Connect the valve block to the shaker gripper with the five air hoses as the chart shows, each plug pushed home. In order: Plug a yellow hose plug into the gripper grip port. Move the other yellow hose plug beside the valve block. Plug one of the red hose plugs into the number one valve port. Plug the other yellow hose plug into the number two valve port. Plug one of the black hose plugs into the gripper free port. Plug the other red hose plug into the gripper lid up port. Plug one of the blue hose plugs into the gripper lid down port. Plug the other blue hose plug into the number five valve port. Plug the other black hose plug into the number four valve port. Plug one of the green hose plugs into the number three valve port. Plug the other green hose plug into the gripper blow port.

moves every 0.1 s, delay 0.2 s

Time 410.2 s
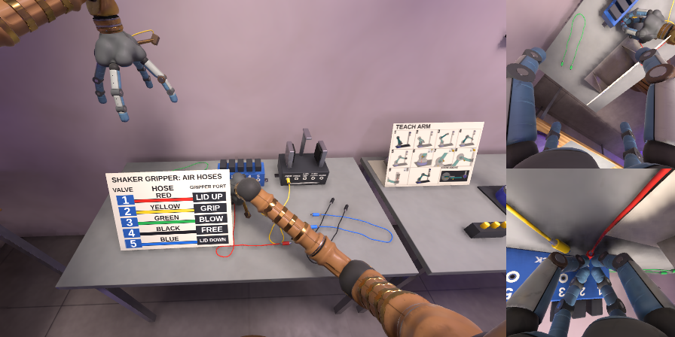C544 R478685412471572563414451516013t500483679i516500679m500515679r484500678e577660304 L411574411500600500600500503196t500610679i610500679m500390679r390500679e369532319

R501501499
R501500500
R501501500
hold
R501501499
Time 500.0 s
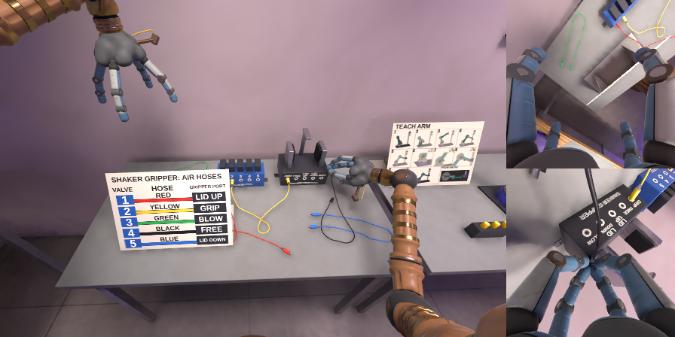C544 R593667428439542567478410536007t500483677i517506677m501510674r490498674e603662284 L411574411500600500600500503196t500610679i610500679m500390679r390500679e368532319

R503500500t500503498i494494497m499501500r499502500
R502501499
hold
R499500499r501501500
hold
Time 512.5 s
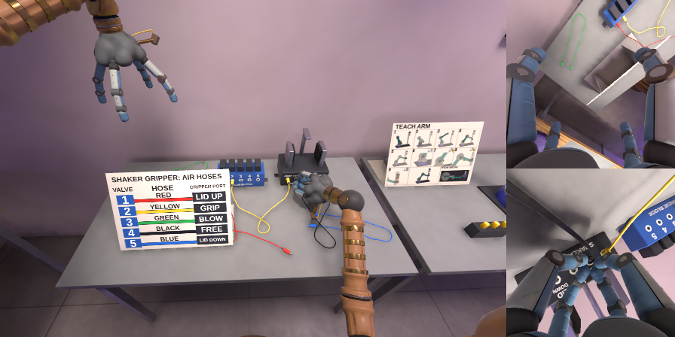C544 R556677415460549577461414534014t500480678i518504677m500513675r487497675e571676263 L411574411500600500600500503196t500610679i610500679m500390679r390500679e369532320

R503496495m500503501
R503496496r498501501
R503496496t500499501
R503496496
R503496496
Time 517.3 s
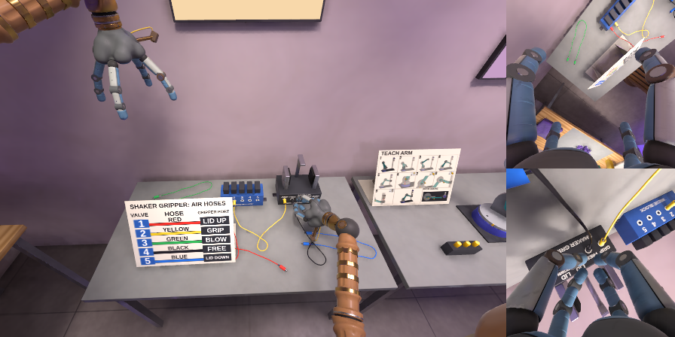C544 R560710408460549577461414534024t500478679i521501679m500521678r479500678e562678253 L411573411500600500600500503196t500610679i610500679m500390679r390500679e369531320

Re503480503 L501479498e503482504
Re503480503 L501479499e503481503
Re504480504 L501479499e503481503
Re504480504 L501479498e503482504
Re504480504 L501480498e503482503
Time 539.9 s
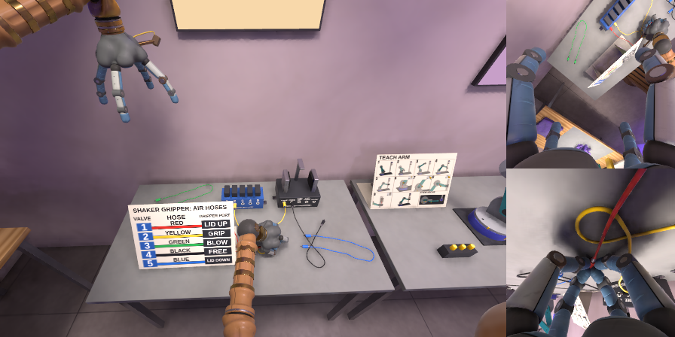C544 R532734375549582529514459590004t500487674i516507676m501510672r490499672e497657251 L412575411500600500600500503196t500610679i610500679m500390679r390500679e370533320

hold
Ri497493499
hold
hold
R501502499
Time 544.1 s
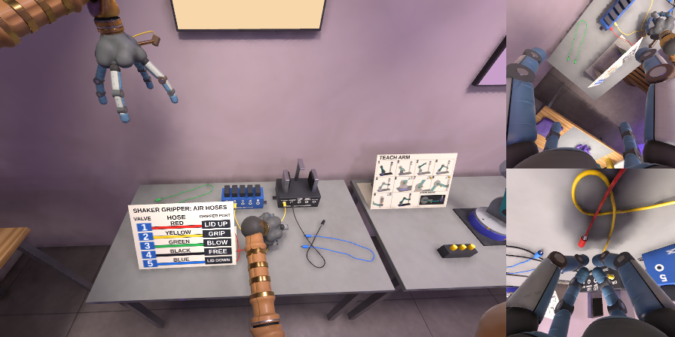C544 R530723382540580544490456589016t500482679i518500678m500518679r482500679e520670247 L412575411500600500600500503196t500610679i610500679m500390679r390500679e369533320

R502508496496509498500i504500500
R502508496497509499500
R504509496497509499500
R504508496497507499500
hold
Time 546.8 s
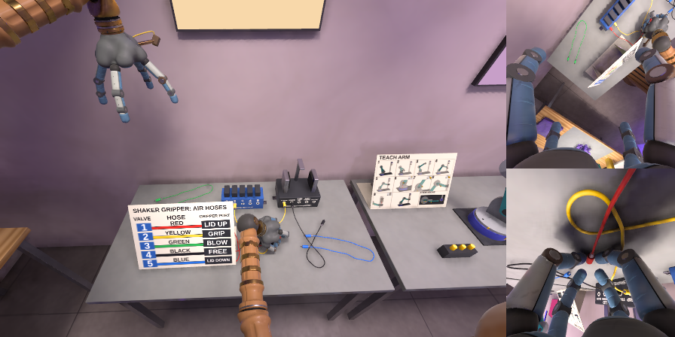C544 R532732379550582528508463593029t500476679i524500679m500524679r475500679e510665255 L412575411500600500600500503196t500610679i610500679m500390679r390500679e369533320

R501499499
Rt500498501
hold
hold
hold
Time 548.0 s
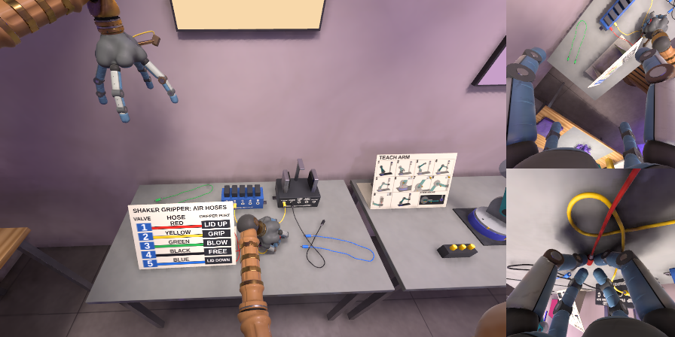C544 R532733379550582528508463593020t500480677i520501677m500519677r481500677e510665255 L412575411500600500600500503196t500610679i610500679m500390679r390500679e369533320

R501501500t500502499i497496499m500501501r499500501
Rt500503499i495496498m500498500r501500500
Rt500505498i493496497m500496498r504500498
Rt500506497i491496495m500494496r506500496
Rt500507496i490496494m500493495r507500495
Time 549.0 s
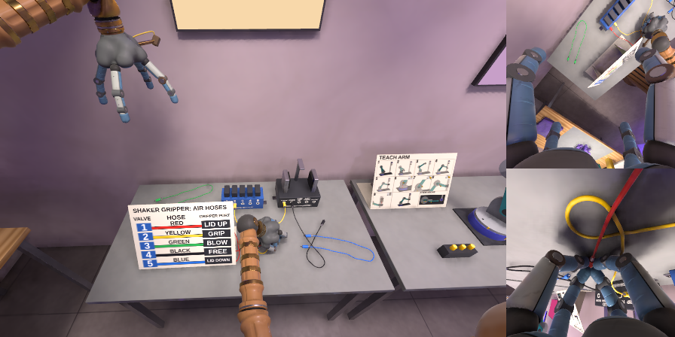C544 R532734379550582528508463593007t500484675i515504675m500511673r491498672e510665256 L412575411500600500600500503196t500610679i610500679m500390679r390500679e369533320

R502504500t500499501i500495500m500503502r496501502
Rt500498501i501495501m500503502r496501502
R502505500m500503501
Ri502495501r497500501
Rt500497502m500502501
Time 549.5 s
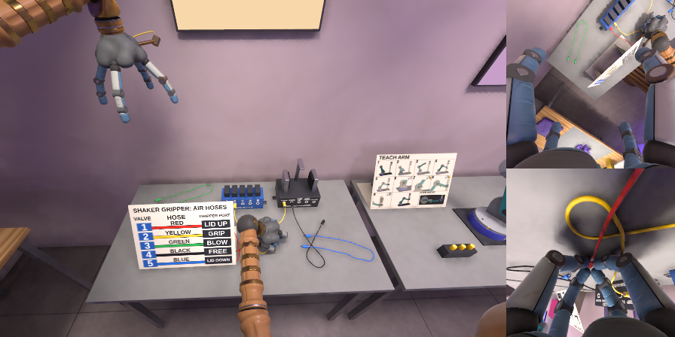C544 R532734380550582528508463593011t500484675i515505675m500515675r486500675e510665256 L412575411500600500600500503196t500610679i610500679m500390679r390500679e369533320

hold
Ri502495502r499500501
Rt500496502m500501500
hold
Rt500497502i500494501m500499500r501500499
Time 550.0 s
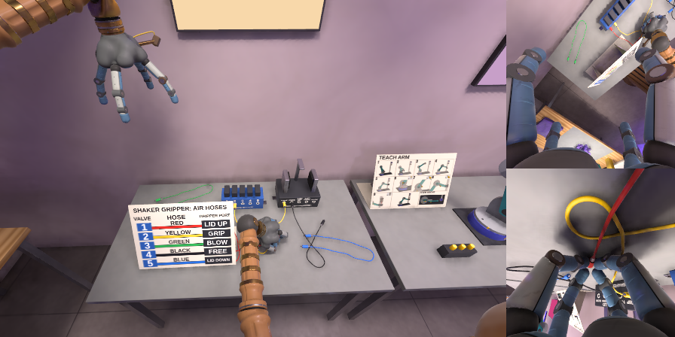C544 R532734380550582528508463593014t500484675i516505675m500517676r483500676e510665256 L412575411500600500600500503196t500610679i610500679m500390679r390500679e369533320

Rt500499501i498494499m500497498r504500498
hold
R502503500r502500499
R501502500t500499501i497494499m500498499r502500499
R501501499t500500501i496494498m500497499r502500498
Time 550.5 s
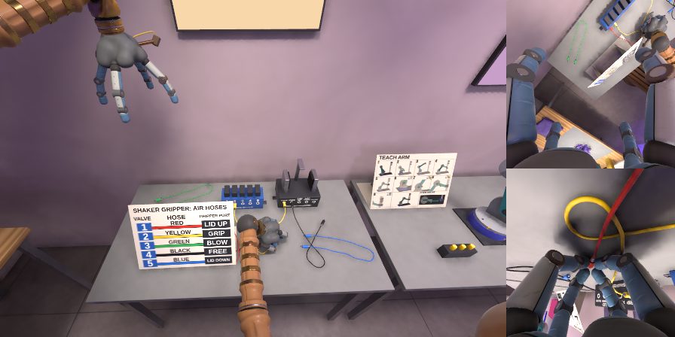C544 R532734380550582528508463593012t500485675i516506675m500516675r485500675e510665256 L412575411500600500600500503196t500610679i610500679m500390679r390500679e369533320

Rt500501500i495494498m500496499r503500498
R502500499t500502499i493495497m500496498r504500498
hold
R502499499t500504499i492495496m500496498r504500498
R501498499
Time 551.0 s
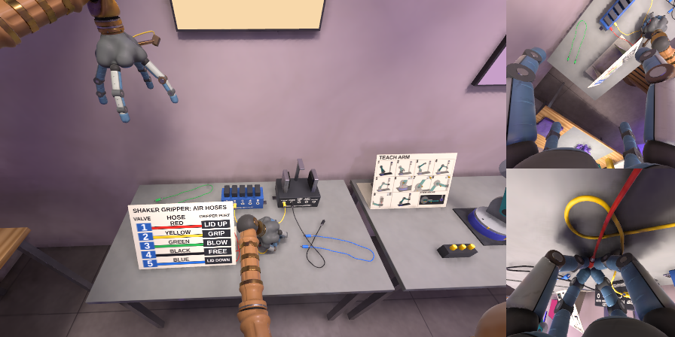C544 R532734379550582528508463593009t500484675i516505675m500512674r488500673e509665256 L412575411500600500600500503196t500610679i610500679m500390679r390500679e369533320

R501497499
R501496499t500502499i496495499m500500501r500501501
R501496499t500499500i500495500m500504502r496501502
R501496499t500500501i499496500m500503502r497501502
R501496499
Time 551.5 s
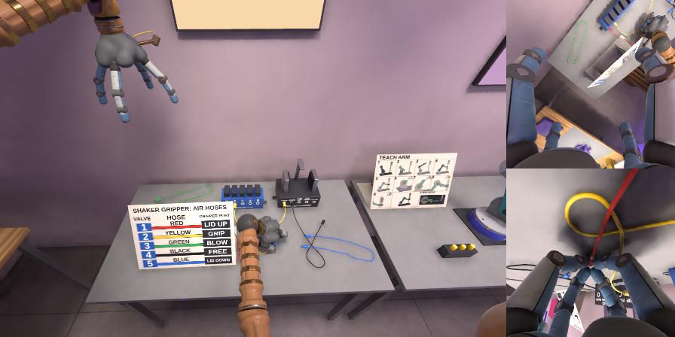C544 R532733379550582528508463593009t500484676i515503676m500512674r488499674e509665255 L412575411500600500600500503196t500610679i610500679m500390679r390500679e369533319

R501496499t500501500
Rt500501499i498499500m500499500r501500500
Rt500502499i498499500m500498500
Rt500502499i497500499m500497499r503500499
Rt500497502i505500503m500505503r495500503
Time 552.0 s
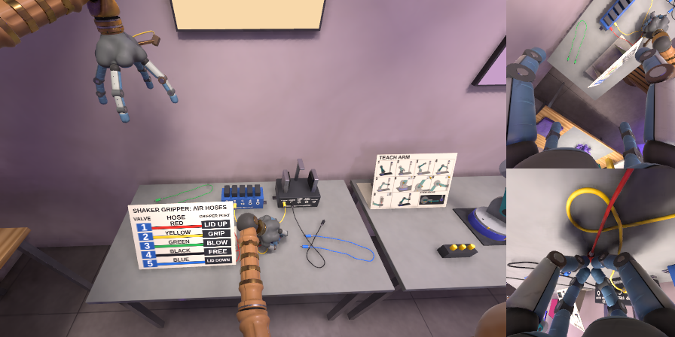C544 R532731379550582528508463593011t500484677i514500676m500514676r486500675e509664255 L412575411500600500600500503196t500610679i610500679m500390679r390500679e369533320

Rt500499501i501500501m500501501r499500501
Rt500503499i496500498m500496498r504500498
Ri493500497m500493497
hold
Rt500501500i499500500m500499500r500501500
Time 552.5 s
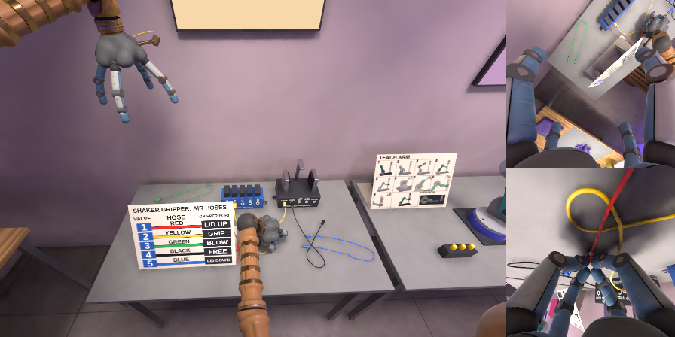C544 R532731379550582528508463593008t500485677i513500676m500513676r487500675e509664255 L412575411500600500600500503196t500610679i610500679m500390679r390500679e369533320

R502499499t500499500i501500500m500501500r499501501
R503499500t500496502i506500502m500505502r495501503
R503500500t500493502i508500503m500508503r492500503
R501502499i508500503r492500503
R501502499
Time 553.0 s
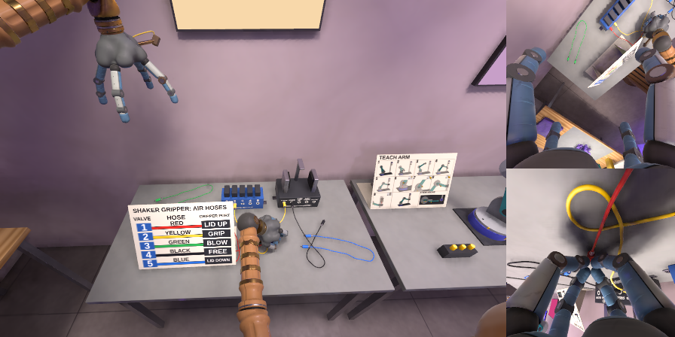C544 R532731380550582528508463593012t500484678i515500677m500515677r485500677e509664256 L412575411500600500600500503196t500610679i610500679m500390679r390500679e369533320

R501502499
R501502499
R501502499
R501503499
R501503499
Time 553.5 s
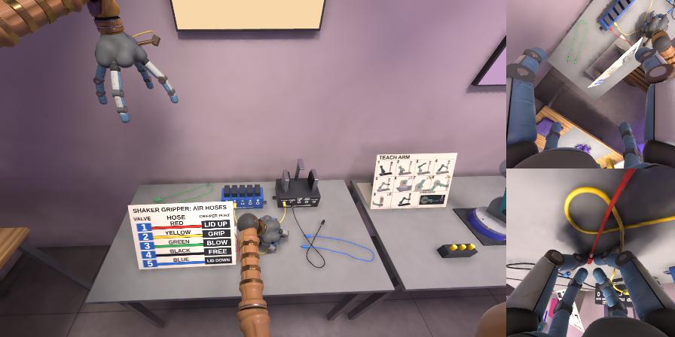C544 R532733380550582528508463593022t500479679i521500679m500520679r479500679e509664256 L412575411500600500600500503196t500610679i610500679m500390679r390500679e369533320

R501504499
R501505499t500498501i501498500
hold
R502504500t500496502
Rt500496503i502496502
Rt500495503i503495502
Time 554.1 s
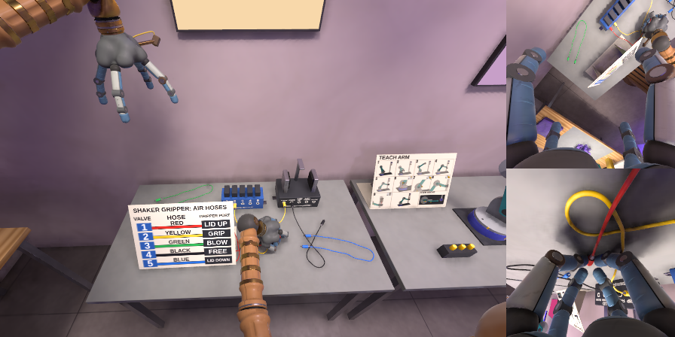C544 R532733380550582528508463593020t500481677i520502678m500520679r479500679e509665256 L412575411500600500600500503196t500610679i610500679m500390679r390500679e369533320

hold
Rt500494503
Rt500495503i501496502m500498500r502500500
Rt500499500i498497499m500496498r504500498
Rt500505497i490498495m500489494r512500494
Rt500510494i483498490m500483490r517500490
Rt500511494i482497489m500484490r516500490
Rm500489494r511501494
Rt500505498i489494494m499496498r505502498
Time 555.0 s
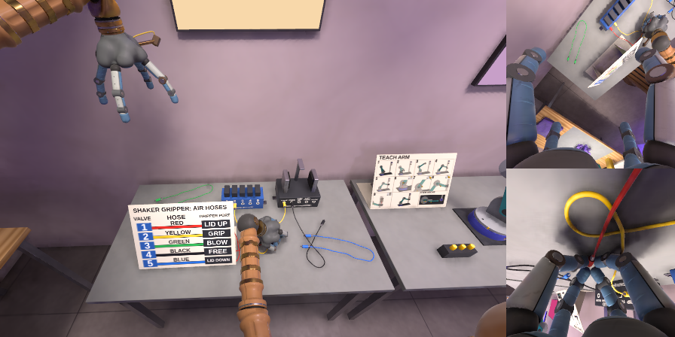C544 R532734380550582528508463593007t500484676i517504677m500511674r489499674e509664257 L412575411500600500600500503196t500610679i610500679m500390679r390500679e369533320

Rt500501500i495494498m499502501r499502501
Rt500499501i497494499m499504502r496502502
hold
hold
R501501499i496495498
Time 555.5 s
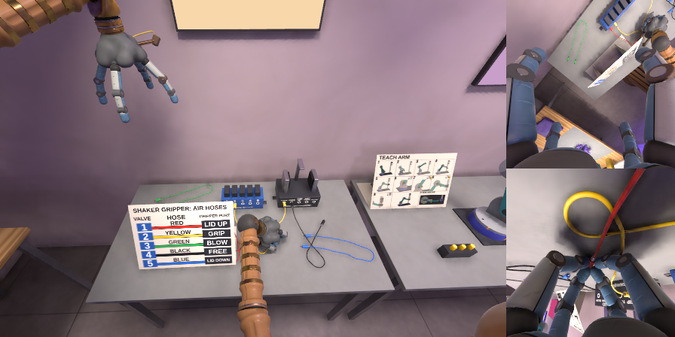C544 R532734380550582528508463593007t500484676i517505677m501511674r488499675e509665256 L412575411500600500600500503196t500610679i610500679m500390679r390500679e369533320

R501500499
R501499499
R501499499
R501497498
R501496498
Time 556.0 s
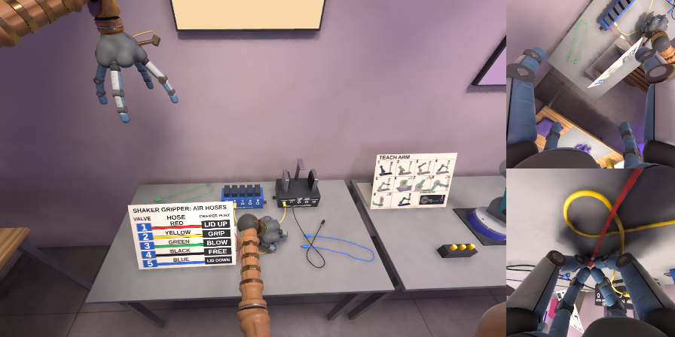C544 R532734380550582528508463593010t500483677i518505677m500513675r486500675e509664256 L412575411500600500600500503196t500610679i610500679m500390679r390500679e369533320

R501495498t500503499i495496498m500499500r501500500
R502495499t500504498i494497497m500498499r502500499
Rr503500499
R501499499i494497497m500498499
Rt500504498
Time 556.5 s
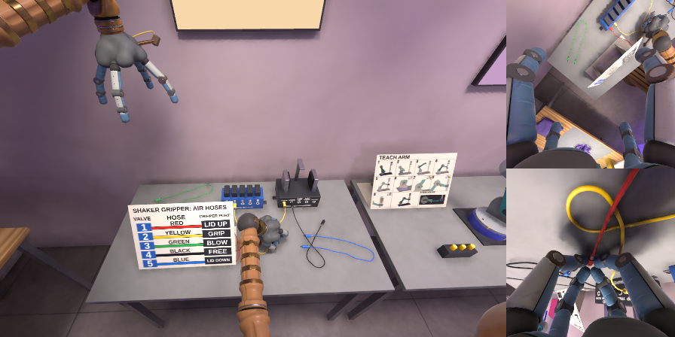C544 R533732380550582528508463593011t500482678i517503677m500512675r487500675e509664255 L412575411500600500600500503196t500610679i610500679m500390679r390500679e369533320

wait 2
R501499499500497500500
R501498499500493500500
R502499499500489500500
R502499500500486500500
R502499501500485501500
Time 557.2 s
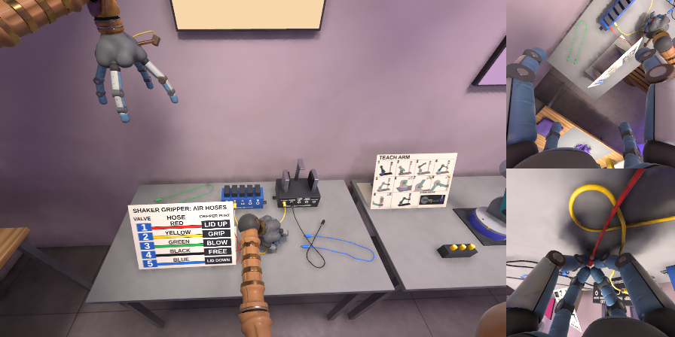C544 R532731380549582531503463593010t500482677i517504677m501512675r488499675e511666254 L412575411500600500600500503196t500610679i610500679m500390679r390500679e369533319

R502499501500485501500t500506497i492496496m499496498r503501498
R502499501500485500500t500507497i490496495m499494497r505501497e527511493
R502499502500485500500t500505497i492496496m499497498r503501498
R502499501500485501500t500506497i490496495m499496498r505501498
R502499500500485501500t500505498i492496496m499498499r502501499
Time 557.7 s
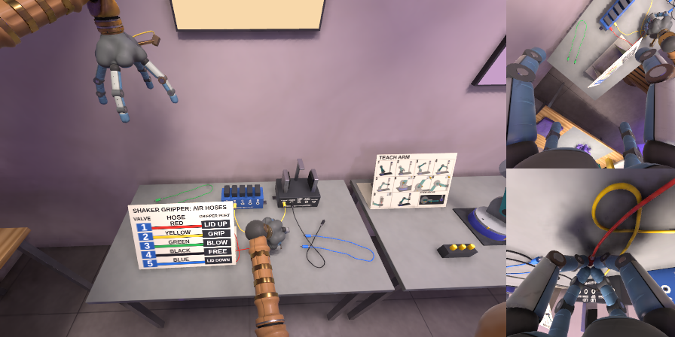C544 R532731381537582544474463589008t500483677i516504677m501510674r489499674e527673247 L412575411500600500600500503196t500610679i610500679m500390679r390500679e369533320

R502499501500486500500t500506497i490496495m499496498r504501498
R502499501500486500500t500507496i489496494m499494496r506501496
R502498500500488501500t500506496i491496495m499496497r504501497
R501498500500492501500t500504497i493496496m500498499r502501499
R501499499500496500500t500504498i493499496m500496498r504501498
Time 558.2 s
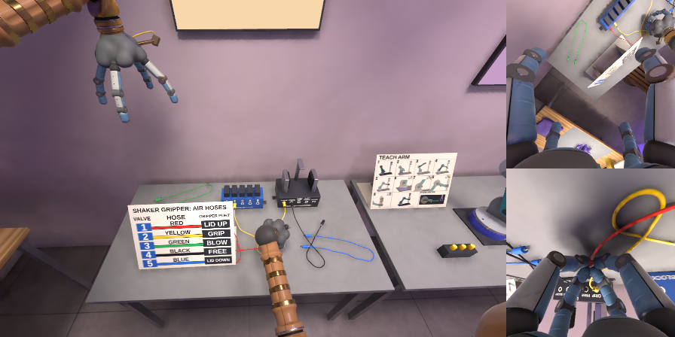C544 R532731383525582552452463580007t500483677i516504677m500510674r489499674e537676244 L412575411500600500600500503196t500610679i610500679m500390679r390500679e369533320

Rt500505498i492500496m500493497r506501497
R501499499t500495503i506501503m500507504r493501504
Rt500499501i500501501m500501501r499501501
Rt500504498i493501497m500494497r506501497
Rt500507496i488500494m500489494r512500494
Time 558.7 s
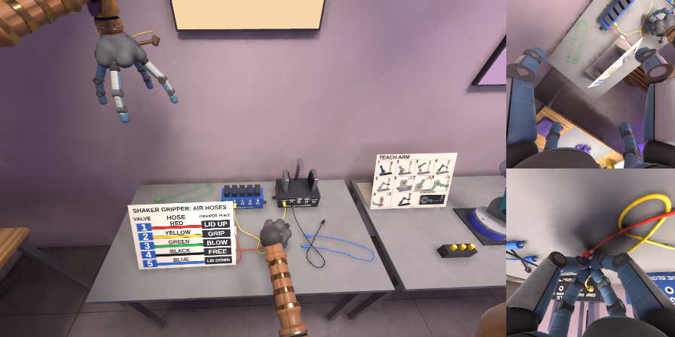C544 R532730383520582554446463576006t500486676i513499675m500511675r489499675e538676242 L412575411500600500600500503196t500610679i610500679m500390679r390500679e369533320

Rt500507496i490500494m500490494
Rt500495503i507501504m500507504r493501504
hold
hold
Rt500497502
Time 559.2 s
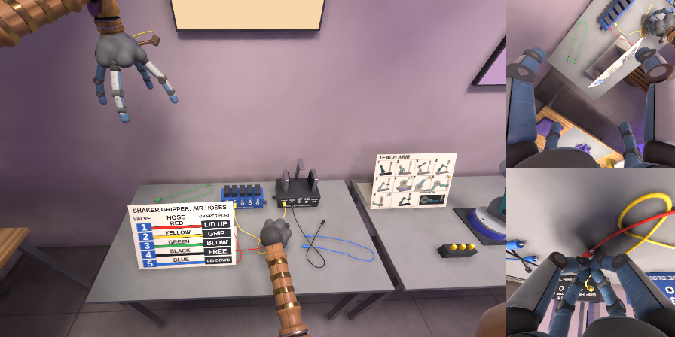C544 R532730383520582554446463576006t500486676i512499676m500512676r489500676e538676242 L412575411500600500600500503196t500610679i610500679m500390679r390500679e369533320

Rt500497502i501500500
Rt500496502
R501500499500502500500t500489502i506500500m500506500r494500500
R502500499500504501500t500486502i507500500m500507500r492500500
R502500498501506501500t500487502
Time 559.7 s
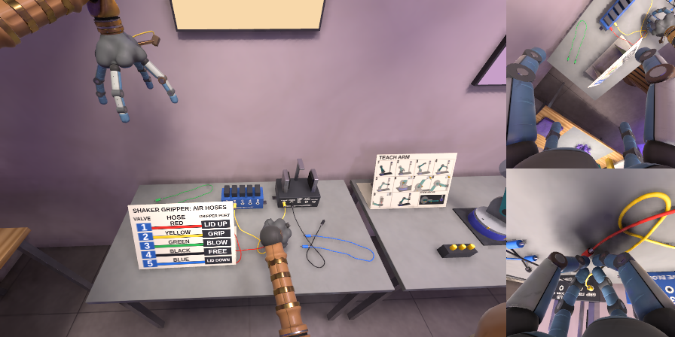C544 R532730383520582554446463576013t500484678i518500679m500517679r483500679e538676243 L412575411500600500600500503196t500610679i610500679m500390679r390500679e369533320

R502500498501508501500t500489503
R502499499501510501500t500500501
R502498498501510501500t500505499
R501498498501510502500
R502498498501510502500
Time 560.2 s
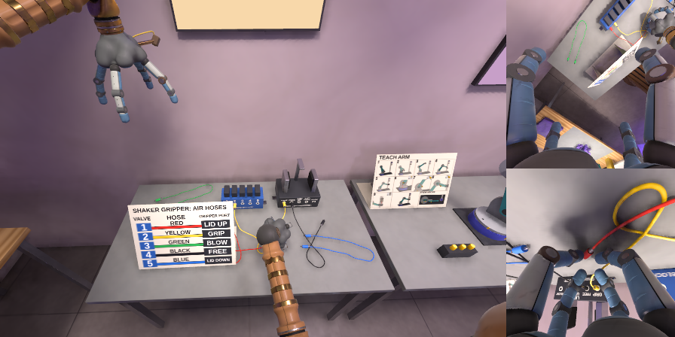C544 R533730383526582552457462582035t500470680i524500679m500524679r475500679e538676245 L412575411500600500600500503196t500610679i610500679m500390679r390500679e369533320

R503498498500510501500
R502498498500510501500
R502498498501509501500
R502499498501507501500
R502499498501505500500
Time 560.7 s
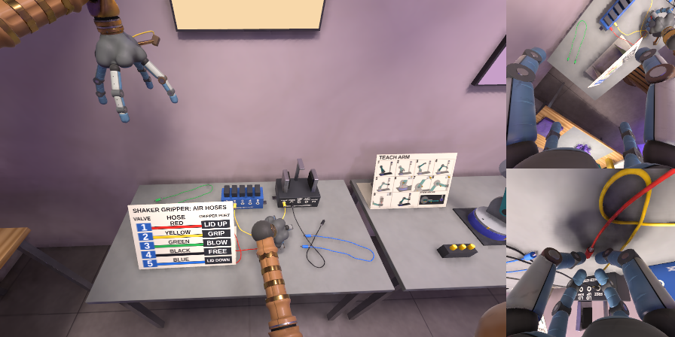C544 R534729383533582546475460588030t500475679i525500679m500524679r475500679e531674247 L412575411500600500600500503196t500610679i610500679m500390679r390500679e369533320

hold
R501500499500500500500
R501500499
hold
R501500498
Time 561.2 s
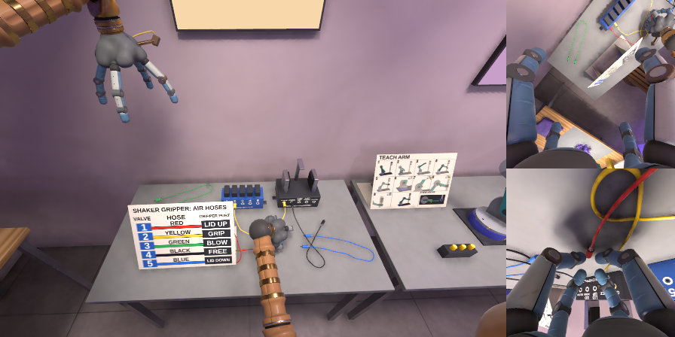C544 R534729382536582544482459590030t500475679i525500679m500524679r475500679e527673248 L412575411500600500600500503196t500610679i610500679m500390679r390500679e369533320

R501502498
R501503497
R501503497
R500503497
hold
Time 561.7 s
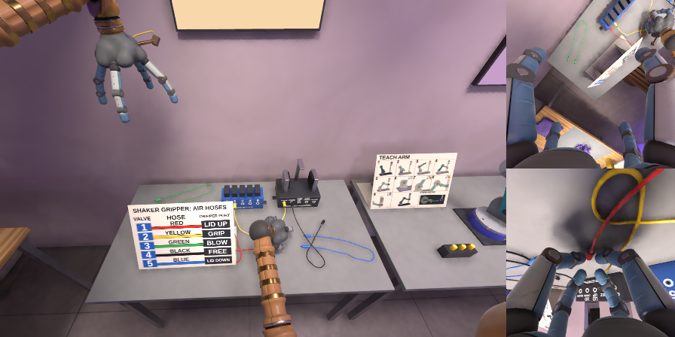C544 R534730382536582544482459590030t500475679i525500679m500524679r475500679e528673247 L412575411500600500600500503196t500610679i610500679m500390679r390500679e369533320

hold
R502499499
hold
hold
hold
R501500499
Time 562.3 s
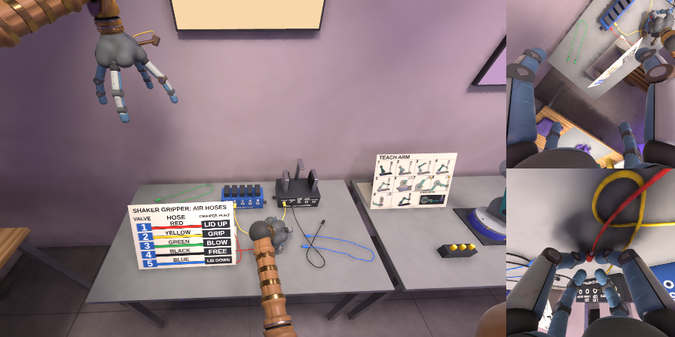C544 R534731382536582544482459590030t500475679i525500679m500524679r475500679e528673247 L412575411500600500600500503196t500610679i610500679m500390679r390500679e369533320

R502501500
R502502499
hold
R500501499
R500502499
R501502499
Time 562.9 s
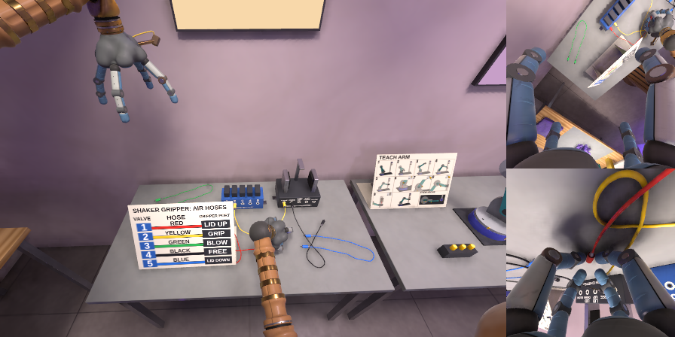C544 R534732382536582544482459590030t500475679i525500679m500524679r475500679e528673247 L412575411500600500600500503196t500610679i610500679m500390679r390500679e369533320

R501502499
R501502499
R501499499
Rt500498502
Rt500498502
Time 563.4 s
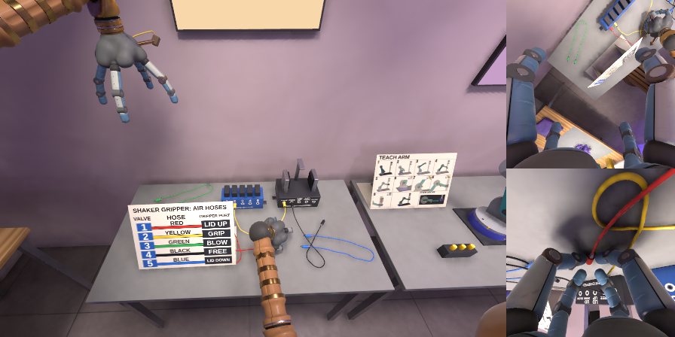C544 R534733382536582544482460590028t500477678i524500679m500524679r475500679e528673248 L412575411500600500600500503196t500610679i610500679m500390679r390500679e369533320

hold
Rt500497501
hold
R501501499t500503500i497500500m500497500r503500500
R501504499t500504500i496500500m500495500r505500500
R501506499t500504500i495500500m500495500
R502507499t500498501i496499500m500496500r505500500
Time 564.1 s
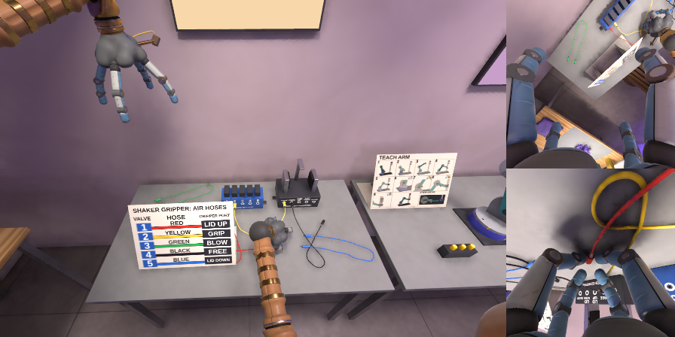C544 R534733382536582544482460590025t500479678i523500679m500523679r476500679e528673248 L412575411500600500600500503196t500610679i610500679m500390679r390500679e369533320

R502507499t500501499i495498497m500494497r505500497
Rt500507496i486497492m500486491r514500491
R501506500t500512493i478496486m500478485r521500486
Rt500511494i478495487r518500489
Rt500508496i482494490m499489494r510501494
